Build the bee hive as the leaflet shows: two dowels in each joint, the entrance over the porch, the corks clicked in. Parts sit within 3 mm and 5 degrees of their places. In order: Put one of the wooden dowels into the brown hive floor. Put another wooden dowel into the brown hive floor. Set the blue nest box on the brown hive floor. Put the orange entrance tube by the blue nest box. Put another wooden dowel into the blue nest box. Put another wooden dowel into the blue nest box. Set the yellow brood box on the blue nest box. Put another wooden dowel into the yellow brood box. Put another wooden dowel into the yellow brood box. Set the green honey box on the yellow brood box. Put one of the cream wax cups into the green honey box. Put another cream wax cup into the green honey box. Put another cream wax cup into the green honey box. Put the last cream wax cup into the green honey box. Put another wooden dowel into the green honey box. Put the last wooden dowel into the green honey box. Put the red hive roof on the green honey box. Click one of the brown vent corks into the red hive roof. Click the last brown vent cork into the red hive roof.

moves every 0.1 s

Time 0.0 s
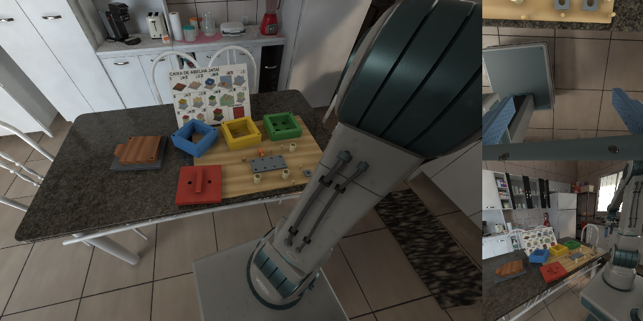C550 R589613352500600501595500532110e537516291

hold
R500498500
R500492500e500492500
R500483500e500483500
R500475500e500477500
R500471500e498477498
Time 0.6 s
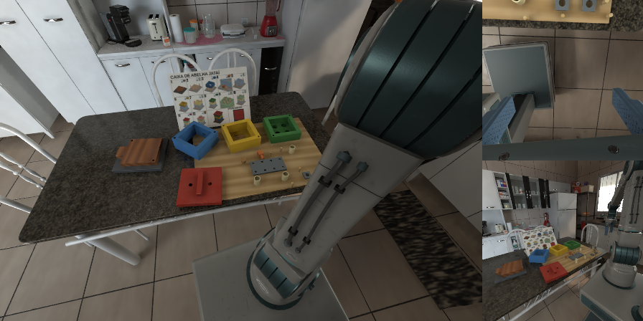C550 R589612352500600500595500532110e537516291

R500474500e499478499
R500478500e500478500
R500480500e501478501
R500479500e500478500
R500478500e500478500
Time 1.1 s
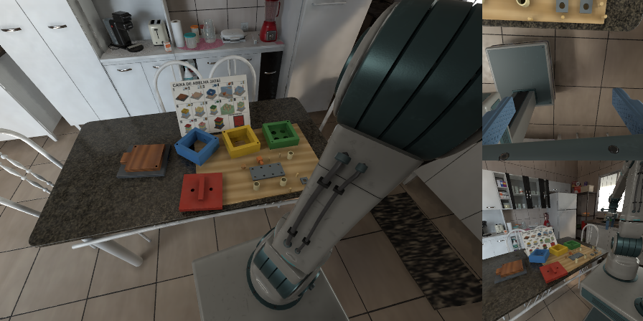C550 R589611352500600501595500532110e537516291

R500479500e500478500
R500483500e502478502
R500491500e502484502
hold
R500500500
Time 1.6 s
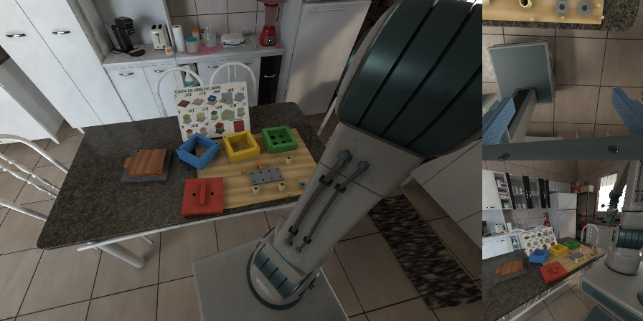C550 R589613352500600501595500532110e537516292

hold
hold
hold
B500500501
B501500506
B503500515
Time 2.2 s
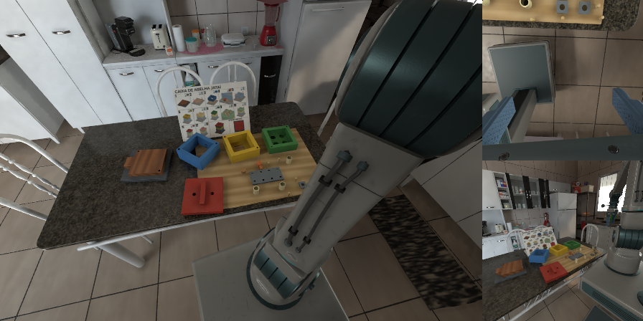C550 R589613352500600501595500532110e537516292

B504500527
B506500537
R499500500 B507500546
B509500554
R499500501 B510501562
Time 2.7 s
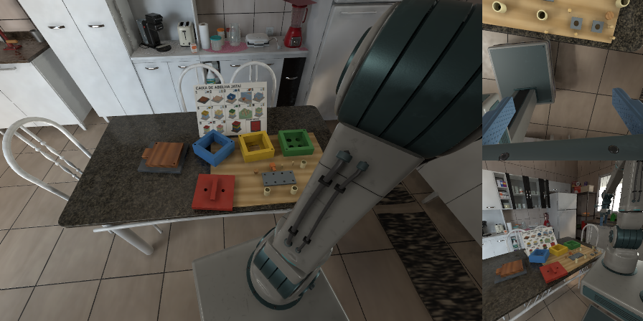C550 R589613352500600501595500532110e537516291

B512501569
B513501575
B514501580
B514501584
B514501587
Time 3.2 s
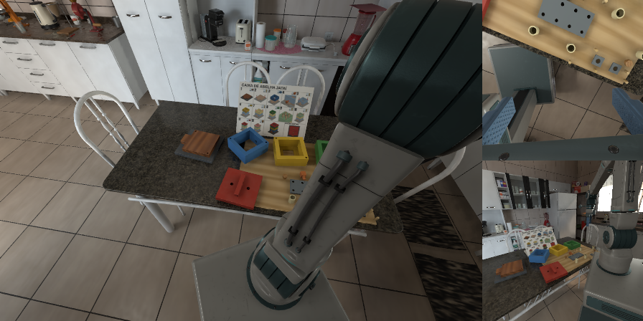C550 R588613352500600501595500532110e537516291

B514501589
B515501589
B515501589
B515501586
B514501584
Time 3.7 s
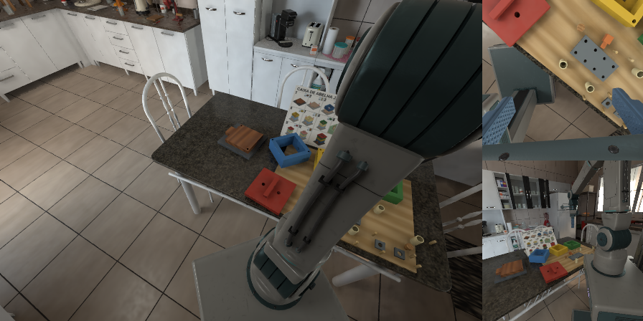C550 R589613352500600500595500532110e537516291

B513501579
B512501574
B511501566
B510501558
B509501550
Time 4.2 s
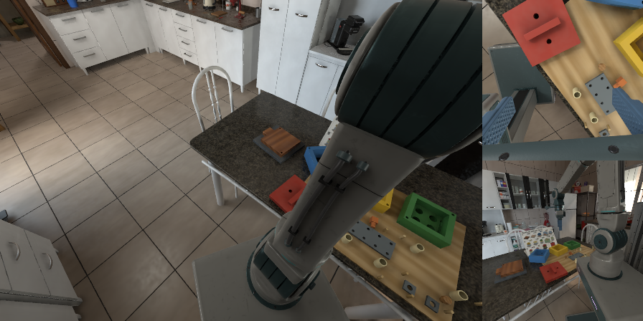C550 R589613352500600500595500532110e537516291

B507501542
B505501532
B503501522
R501500499 B502501512
B501500502
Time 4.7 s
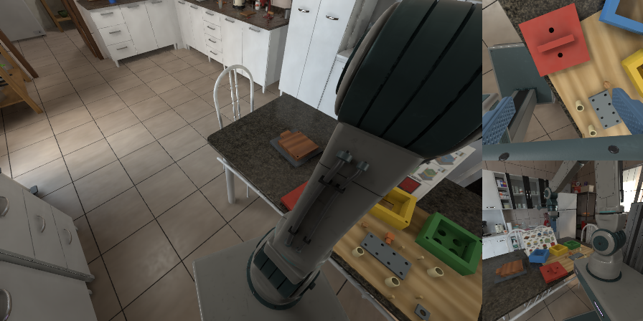C550 R589613352500600500595500532110e537516291

B502500491
B503500478
B505500466
R501500500 B507500455
B509500447
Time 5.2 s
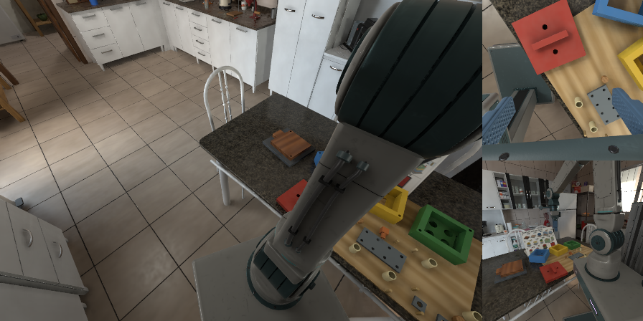C550 R589613352500600501595500532110e537516292

B511500438
B512500430
B513500423
B513499417
R501500499 B514499413
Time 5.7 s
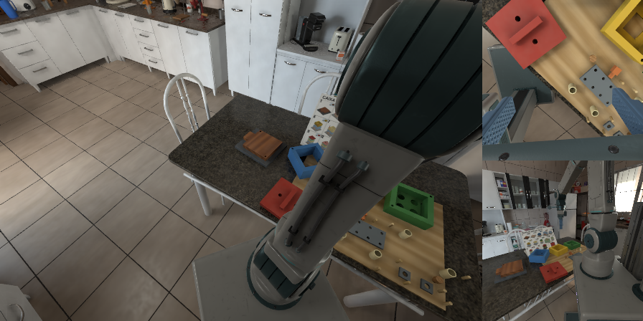C550 R589613351500600501595500532110e537516292

B514499410
B515499411
B515499411
B515499414
B513499417
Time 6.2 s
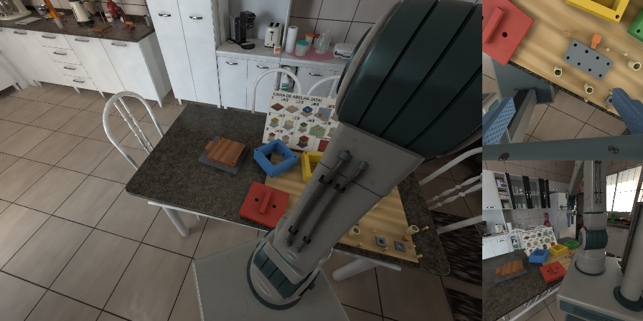C550 R589613351500600501595500532110e537516291

B512499423
B511499430
B511499438
R499500501 B509500448
B507500458
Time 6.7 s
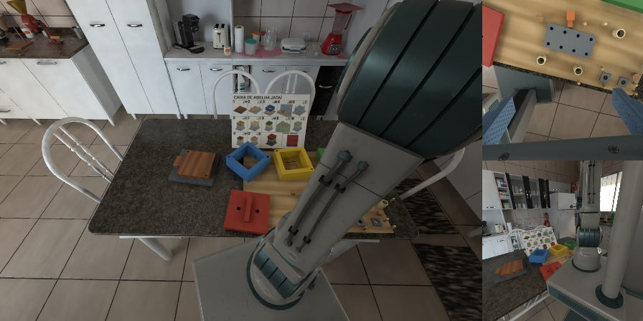C550 R589613351500600501595500532110e537516291

B505500469
B504500480
hold
R499499500
R499499500
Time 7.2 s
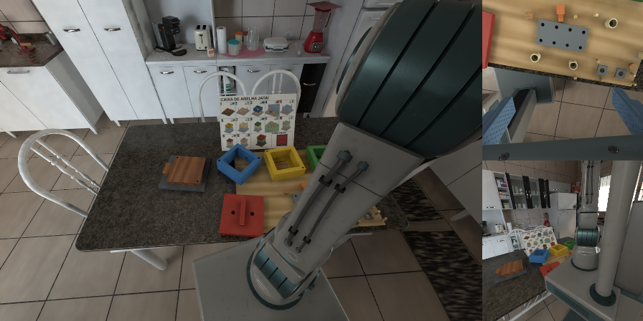C550 R589613351500600501595500532110e537516291

hold
hold
hold
hold
R501503505500500500460
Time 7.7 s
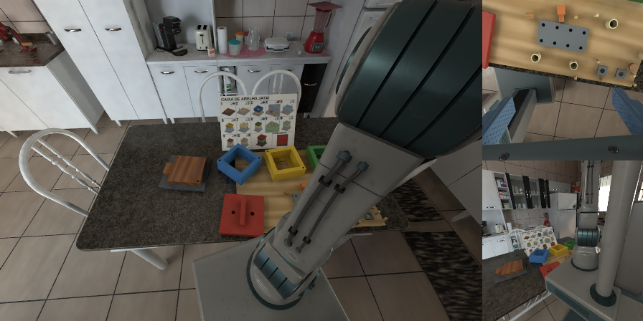C550 R589612352500600501595500532110e537516291

R501509511500500500460
R502521518500501500460
R503533522500502500460
R503544525500503500460
R503549526500503500500
